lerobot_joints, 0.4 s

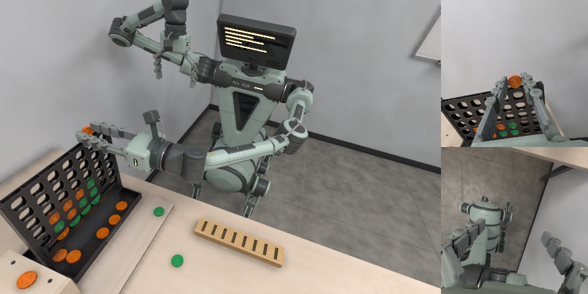R joints 129 58 -80 118 -48 115 -108, 344 -217 266, 0 0 -100, 0 -100 0, 116. L joints 91 1 -77 39 -17 52 -79, 715 -231 283, 3 -100 0, -100 -3 0, 31. Torso joints 205. Camera 1028 140 616, -76 -18 -63, -32 94 12
{"right_j1.pos": 128.7, "right_j2.pos": 57.5, "right_j3.pos": -79.9, "right_j4.pos": 117.6, "right_j5.pos": -48.4, "right_j6.pos": 115.2, "right_j7.pos": -108.2, "right_grip.pos": 100, "left_j1.pos": 90.7, "left_j2.pos": 1.0, "left_j3.pos": -76.5, "left_j4.pos": 39.0, "left_j5.pos": -17.1, "left_j6.pos": 51.5, "left_j7.pos": -78.6, "left_grip.pos": 26, "t1.pos": 205.5}

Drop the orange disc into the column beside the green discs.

{"right_j1.pos": 128.7, "right_j2.pos": 57.5, "right_j3.pos": -79.9, "right_j4.pos": 117.6, "right_j5.pos": -48.4, "right_j6.pos": 115.2, "right_j7.pos": -108.2, "right_grip.pos": 100, "left_j1.pos": 90.4, "left_j2.pos": 1.1, "left_j3.pos": -76.5, "left_j4.pos": 39.2, "left_j5.pos": -17.2, "left_j6.pos": 51.5, "left_j7.pos": -78.9, "left_grip.pos": 24, "t1.pos": 205.5}
